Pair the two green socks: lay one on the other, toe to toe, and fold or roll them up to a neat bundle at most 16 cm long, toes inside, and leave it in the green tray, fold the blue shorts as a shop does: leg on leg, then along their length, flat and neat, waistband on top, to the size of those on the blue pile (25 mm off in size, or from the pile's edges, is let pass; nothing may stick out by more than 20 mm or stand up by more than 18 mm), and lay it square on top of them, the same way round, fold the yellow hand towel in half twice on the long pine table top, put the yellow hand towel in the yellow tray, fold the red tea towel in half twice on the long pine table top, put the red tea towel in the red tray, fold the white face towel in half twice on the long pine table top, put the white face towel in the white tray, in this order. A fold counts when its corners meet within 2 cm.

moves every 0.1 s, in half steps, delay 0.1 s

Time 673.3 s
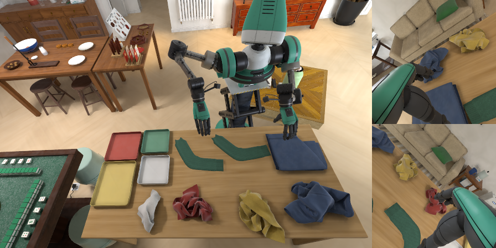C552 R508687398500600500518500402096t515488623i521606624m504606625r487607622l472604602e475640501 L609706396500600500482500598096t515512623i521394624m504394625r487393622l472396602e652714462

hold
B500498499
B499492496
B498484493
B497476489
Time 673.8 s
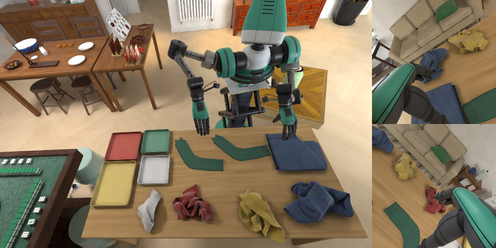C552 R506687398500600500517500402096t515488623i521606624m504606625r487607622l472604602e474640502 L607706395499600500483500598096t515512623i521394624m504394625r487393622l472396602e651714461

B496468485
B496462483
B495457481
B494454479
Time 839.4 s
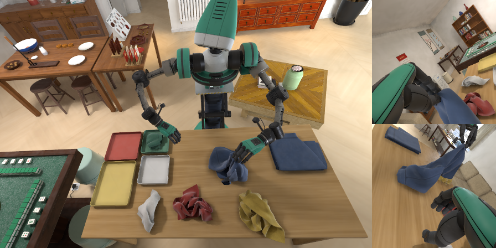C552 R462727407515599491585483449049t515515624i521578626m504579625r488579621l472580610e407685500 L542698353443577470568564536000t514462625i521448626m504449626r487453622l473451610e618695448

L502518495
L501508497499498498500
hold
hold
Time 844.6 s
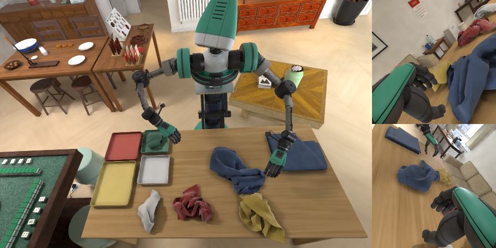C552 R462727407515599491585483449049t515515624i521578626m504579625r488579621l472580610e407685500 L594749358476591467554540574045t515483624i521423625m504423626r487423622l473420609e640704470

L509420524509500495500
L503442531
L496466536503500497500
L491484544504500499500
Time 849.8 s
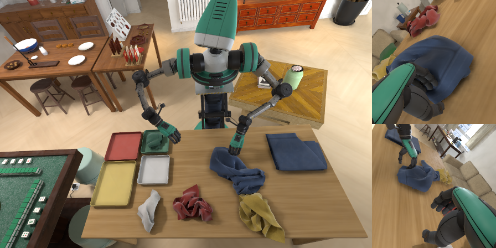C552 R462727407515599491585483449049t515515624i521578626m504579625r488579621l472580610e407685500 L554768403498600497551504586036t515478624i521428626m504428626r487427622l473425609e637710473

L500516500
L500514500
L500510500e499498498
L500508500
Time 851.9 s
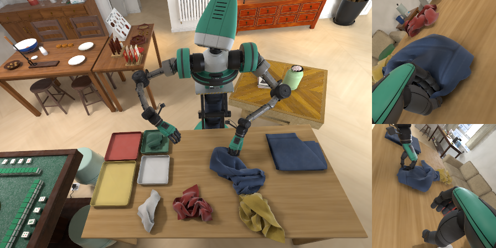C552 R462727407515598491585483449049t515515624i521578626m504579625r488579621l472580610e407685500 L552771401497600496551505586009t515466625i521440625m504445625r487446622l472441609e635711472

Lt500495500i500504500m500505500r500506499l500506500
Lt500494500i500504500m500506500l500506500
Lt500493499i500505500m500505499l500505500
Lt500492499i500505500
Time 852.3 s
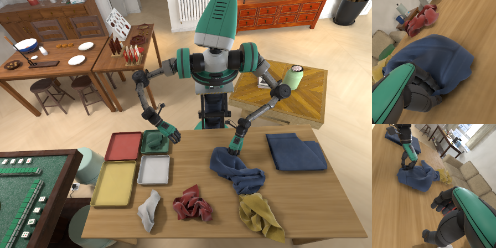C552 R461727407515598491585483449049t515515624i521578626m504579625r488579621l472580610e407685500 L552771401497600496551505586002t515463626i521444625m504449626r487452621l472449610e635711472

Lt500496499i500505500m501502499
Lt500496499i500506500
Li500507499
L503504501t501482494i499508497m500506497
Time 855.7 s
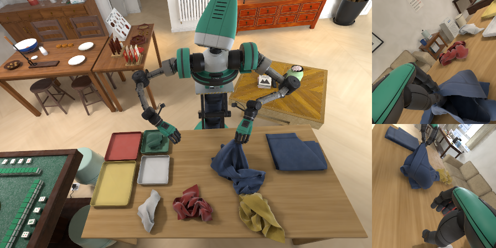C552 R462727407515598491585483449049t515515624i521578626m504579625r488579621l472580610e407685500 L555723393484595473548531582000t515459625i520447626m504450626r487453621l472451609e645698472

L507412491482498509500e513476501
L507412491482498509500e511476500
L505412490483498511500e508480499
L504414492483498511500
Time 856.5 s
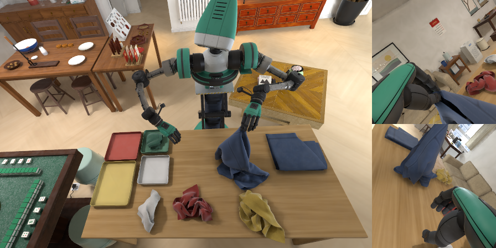C552 R462727407515598491585483449049t515515624i521578626m504579625r488579621l472580610e407685500 L556686389472581449539558571000t515459625i520447626m504450626r487453621l472451609e648690472

L500412496483496511500
L500414496482496509500
L503414497482498509500e495482487
L502414499482498509500
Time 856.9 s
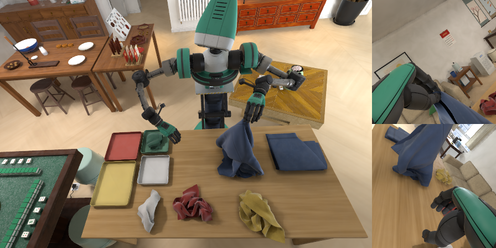C552 R462727407515599491585483449049t515515624i521578626m504579625r488579621l472580610e407685500 L557667387468572438533569564000t515459625i520447626m504450626r487453621l472451609e647688470

L500412500484498508500
L498412501484498508500
L499410498484496508500
L500410500484496508500
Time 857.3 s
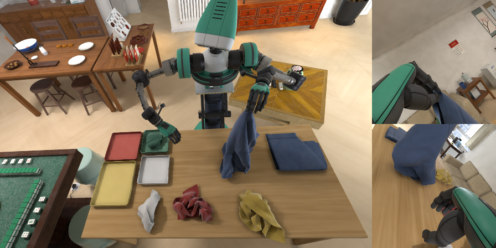C552 R462727407515599491585483449049t515515624i521578626m504579625r488579621l472580610e407685500 L556648387465562430528578555000t515459625i520447626m504450626r487453621l472451609e645684466

L500412500486498507500
L501414502486500507500e485474478
L499414503486500507500e485470478
L496412506485500506500
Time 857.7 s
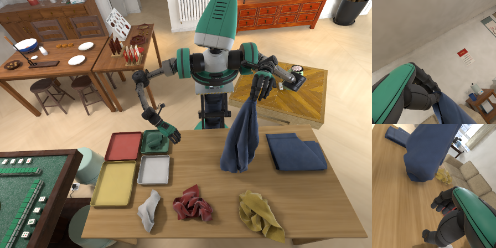C552 R462727407515599491585483449049t515515624i521578626m504579625r488579621l472580610e407685500 L556629386463552423523585547000t515459625i520447626m504450626r487453621l472451609e641679460

L492412507487500505500
L488416509489500506500
L486424509489500506500
L486434509491500503500
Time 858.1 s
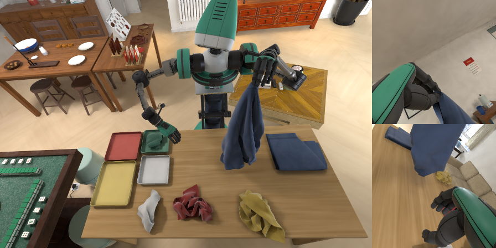C552 R462727407515599491585483449049t515515624i521578626m504579625r488579621l472580610e407685500 L555611387461544419519590540000t515459625i520447626m504450626r487453621l472451609e636672454

L488444509493500503500
L490454508494500502500
L494464507494498502500
L495474504
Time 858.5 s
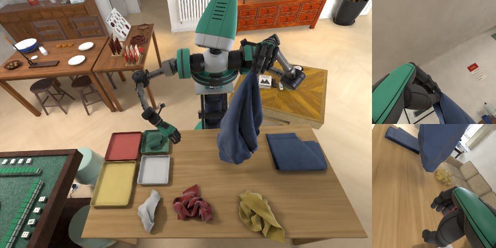C552 R462727407515599491585483449049t515515624i521578626m504579625r488579621l472580610e407685500 L552599388460539417517592535000t515459625i520447626m504450626r487453621l472451609e630667450

L497484503499500503500
L499492503
L501496502498500501500
hold
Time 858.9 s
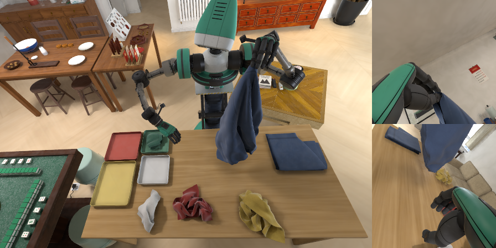C552 R462727407515599491585483449049t515515624i521578626m504579625r488579621l472580610e407685500 L551595389460538417516593534000t515459625i520447626m504450626r487453621l472451609e629665449

hold
hold
hold
hold
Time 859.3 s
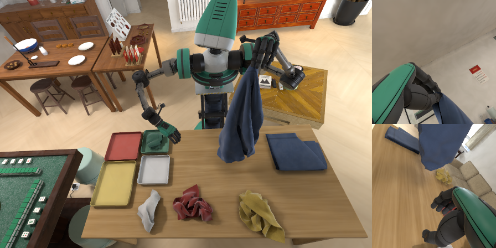C552 R462727407515599491585483449049t515515624i521578626m504579625r488579621l472580610e407685500 L551595389460537416516593533000t515459625i520447626m504450626r487453621l472451609e629665449

hold
hold
hold
hold
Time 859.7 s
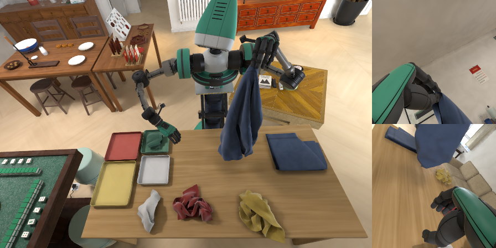C552 R462727407515599491585483449049t515515624i521578626m504579625r488579621l472580610e407685500 L551595389460537416516593533000t515459625i520447626m504450626r487453621l472451609e629665449

hold
hold
hold
hold
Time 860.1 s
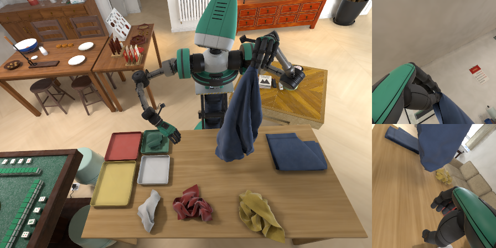C552 R462727407515599491585483449049t515515624i521578626m504579625r488579621l472580610e407685500 L551595389460537416516593533000t515459625i520447626m504450626r487453621l472451609e629665449

hold
hold
hold
hold
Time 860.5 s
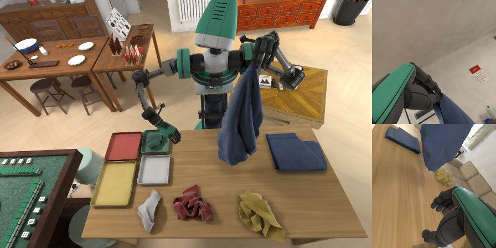C552 R462727407515599491585483449049t515515624i521578626m504579625r488579621l472580610e407685500 L551595389460537416516593533000t515459625i520447626m504450626r487453621l472451609e629665449

hold
hold
hold
hold
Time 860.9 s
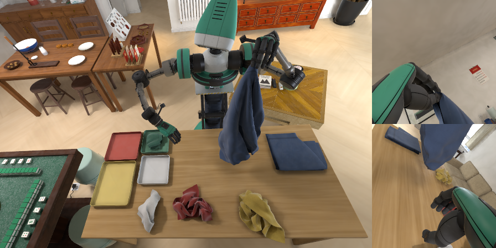C552 R462727407515599491585483449049t515515624i521578626m504579625r488579621l472580610e407685500 L551595389460537416516593533000t515459625i520447626m504450626r487453621l472451609e629665449

hold
hold
hold
hold
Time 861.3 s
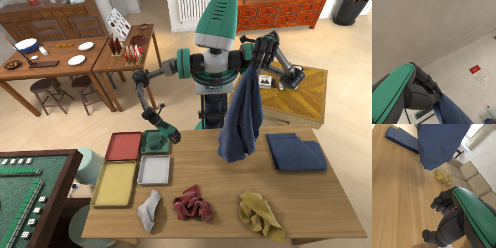C552 R462727407515599491585483449049t515515624i521578626m504579625r488579621l472580610e407685500 L551595389460537416516593533000t515459625i520447626m504450626r487453621l472451609e629665449

hold
hold
hold
hold
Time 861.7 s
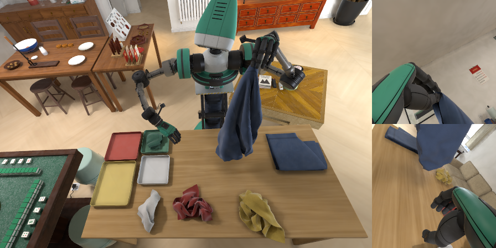C552 R462727407515599491585483449049t515515624i521578626m504579625r488579621l472580610e407685500 L551595389460537416516593533000t515459625i520447626m504450626r487453621l472451609e629665449

hold
hold
hold
hold
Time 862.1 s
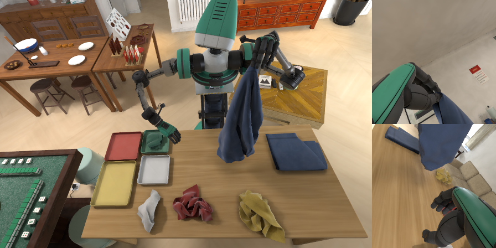C552 R462727407515599491585483449049t515515624i521578626m504579625r488579621l472580610e407685500 L551595389460537416516593533000t515459625i520447626m504450626r487453621l472451609e629665449

hold
hold
hold
hold
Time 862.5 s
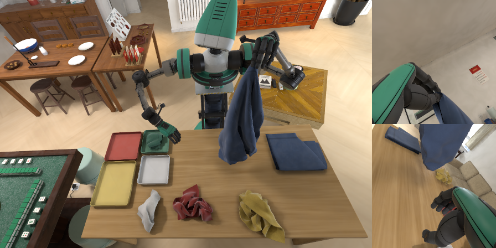C552 R462727407515599491585483449049t515515624i521578626m504579625r488579621l472580610e407685500 L551595389460537416516593533000t515459625i520447626m504450626r487453621l472451609e629665449

hold
hold
hold
hold
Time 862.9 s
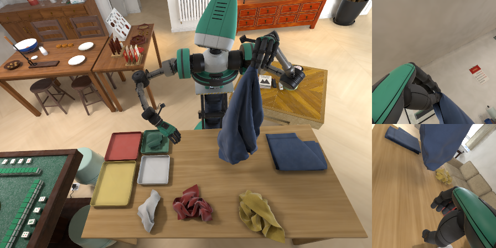C552 R462727407515599491585483449049t515515624i521578626m504579625r488579621l472580610e407685500 L551595389460537416516593533000t515459625i520447626m504450626r487453621l472451609e629665449

hold
hold
hold
hold
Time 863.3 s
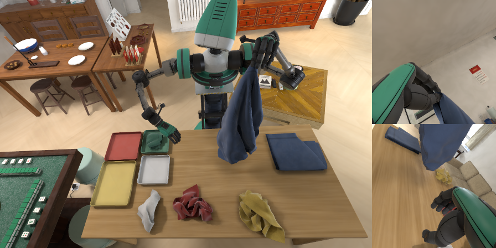C552 R462727407515599491585483449049t515515624i521578626m504579625r488579621l472580610e407685500 L551595389460537416516593533000t515459625i520447626m504450626r487453621l472451609e629665449

hold
hold
hold
hold
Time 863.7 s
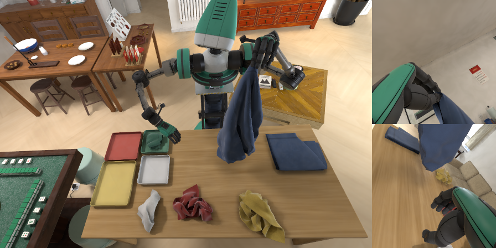C552 R462727407515599491585483449049t515515624i521578626m504579625r488579621l472580610e407685500 L551595389460537416516593533000t515459625i520447626m504450626r487453621l472451609e629665449

hold
hold
hold
hold
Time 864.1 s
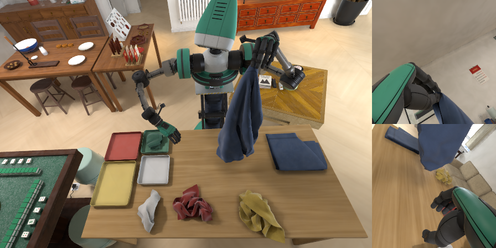C552 R462727407515599491585483449049t515515624i521578626m504579625r488579621l472580610e407685500 L551595389460537416516593533000t515459625i520447626m504450626r487453621l472451609e629665449

hold
hold
hold
hold
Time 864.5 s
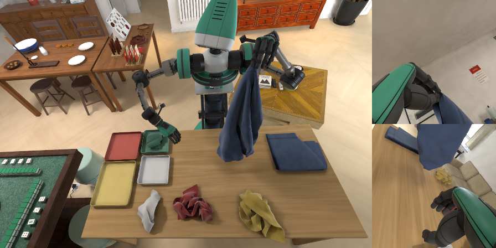C552 R462727407515599491585483449049t515515624i521578626m504579625r488579621l472580610e407685500 L551595389460537416516593533000t515459625i520447626m504450626r487453621l472451609e629665449

hold
hold
hold
hold
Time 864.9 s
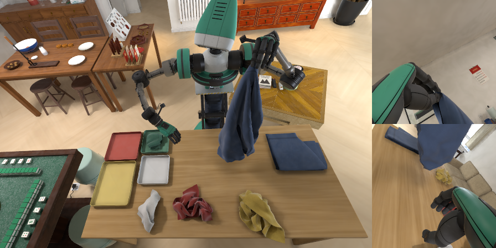C552 R462727407515599491585483449049t515515624i521578626m504579625r488579621l472580610e407685500 L551595389460537416516593533000t515459625i520447626m504450626r487453621l472451609e629665449

hold
hold
hold
hold
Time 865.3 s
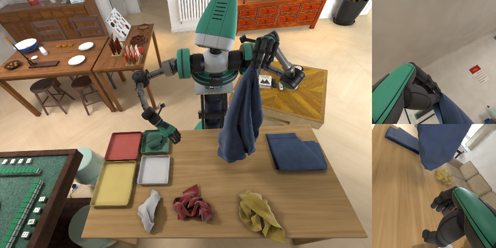C552 R462727407515599491585483449049t515515624i521578626m504579625r488579621l472580610e407685500 L551595389460537416516593533000t515459625i520447626m504450626r487453621l472451609e629665449

hold
hold
hold
hold
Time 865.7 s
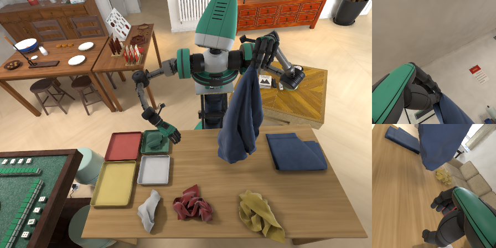C552 R462727407515599491585483449049t515515624i521578626m504579625r488579621l472580610e407685500 L551595389460537416516593533000t515459625i520447626m504450626r487453621l472451609e629665449

hold
hold
R503498501501502497500 L500498500500498500500
R504496500502504495500 L499498498500496500500
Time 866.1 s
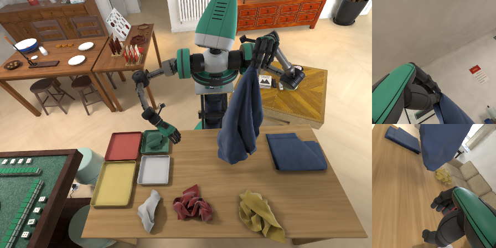C552 R462727407515599491585483449049t515515624i521578626m504579625r488579621l472580610e407685500 L551595389460537416516593533000t515459625i520447626m504450626r487453621l472451609e629665449

R507494502504506492500 L499498498500494500500
R511492500505508490500 L501498497500492500500
R513490500506510487500 L500498496500490500500
R515488501506512483500 L500498494500488500500
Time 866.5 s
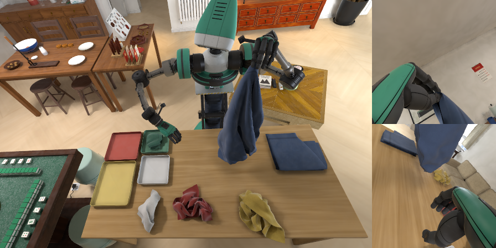C552 R463726407520598493581480445049t515515624i521578626m504579625r488579621l472580610e407685500 L551595388463537415515593534000t515459625i520447626m504450626r487453621l472451609e628664449

R517488500506516481500 L499498492500486500500
R519486499508516480500 L501498491500484500500
R520486501509516479500 L502496493498484501500
R520486501509518479500 L501498491498484501500e490486497
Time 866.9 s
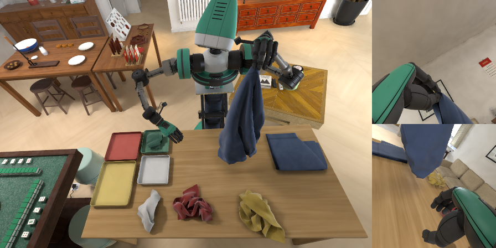C552 R467724407532595495572472436049t515515624i521578626m504579625r488579621l472580610e407684502 L552595386472538412511593536000t515459625i520447626m504450626r487453621l472451609e625663447

R519486499509518478500 L501498491500484500500
R519484499509518478500 L501496491500482500500
R520486501509518478500 L499498492500482500500
R520484501509516478500 L499498492500484500500
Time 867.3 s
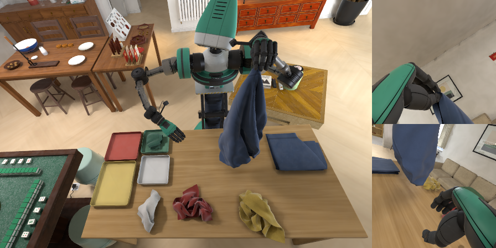C552 R472721407546589496558467425049t515515624i521578626m504579625r488579621l472580610e406681503 L553595384483537409507593537000t515459625i520447626m504450626r487453621l472451609e623660447

R522486500509516478500 L501498491500484500500
R522488500509518479500 L501498491499482498500
R522486502509518479500 L501496491499482498500
R520486501509518478500 L500496489500484500500
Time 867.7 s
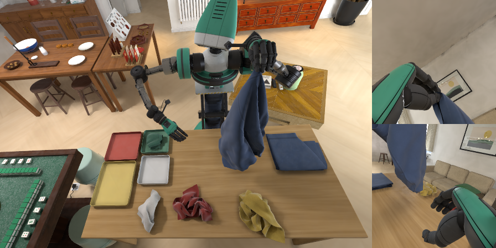C552 R477717406559580495542464417049t515515624i521578626m504579625r488579621l472580610e405678505 L553595381494537407503593537000t515459625i520447626m504450626r487453621l472451609e619657445

R520488501509516478500 L498498490500484500500
R522488500509516478500 L501498491498482501500
R522486502509518479500 L499498492498484501500
R522486502509518479500 L501498491500484500500
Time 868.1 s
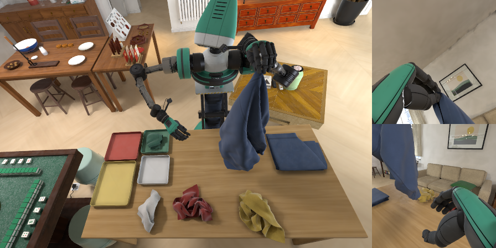C552 R482714406571570492525464410049t515515624i521578626m504579625r488579621l472580610e405675506 L553595379506537407498593537000t515459625i520447626m504450626r487453621l472451609e615655444

R522486500509518478500 L501498491500484500500
R522486500509518478500 L500496489500482500500
R522488502509516478500 L498498490500482500500
R522488502509516478500 L498498490500484500500
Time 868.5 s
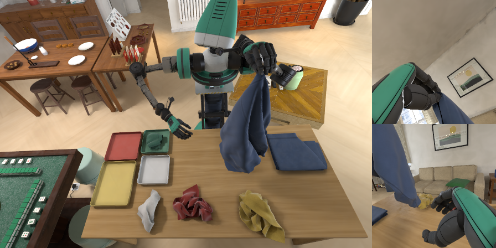C552 R487711406580559486507468406049t515515624i521578626m504579625r488579621l472580610e405673506 L554594377517537409493593537000t515459625i520447626m504450626r487453621l472451609e610653443

R522486502509518479500 L498498490500484500500
R523486504509518479500 L501498491500482500500
R523486504509518478500 L501496491500482500500
R523486504509518478500 L500496489500484500500e481484501
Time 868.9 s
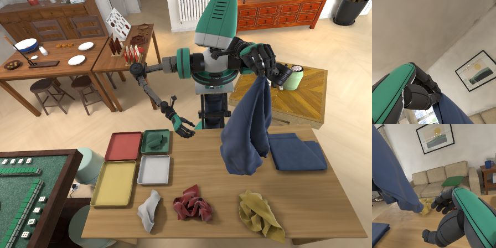C552 R492708406586547479491475404049t515515624i521578626m504579625r488579621l472580610e405675507 L554594374528538412489593536000t515459625i520447626m504450626r487453621l472451609e605650442

R522486502509518478500 L500498489498484501500e481484501
R522486502509516478500 L500498489497484499500
R525486504509516479500 L500498489499484498500
R523488504508516480500 L500498489500484500500
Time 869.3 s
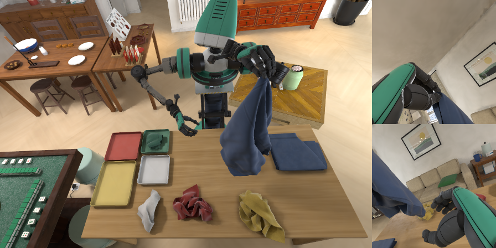C552 R497704406590533471475484405049t515515624i521578626m504579625r488579621l472580610e406680507 L555594372539537415485593533000t515459625i520447626m504450626r487453621l472451609e600647442

R520488503508516480500e503514486 L501496491500486500500
R518492502506514483500e503510484 L500496494500486500500
R515490501506512487500e503508484 L500498494500488500500
R513490501505508490500e502506489 L499496496500492500500
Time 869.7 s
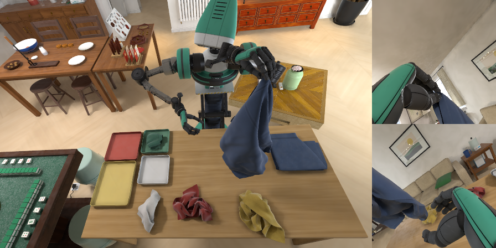C552 R501702406590523462462494408049t515515624i521578626m504579625r488579621l472580610e406683504 L555594370548537420481593532000t515459625i520447626m504450626r487453621l472451609e595645442

R510494503504506492500e503506490 L501500497500494500500
R507496502502504495500e502504493
R505498502502504495500e500502496 L500500500500498500500
hold
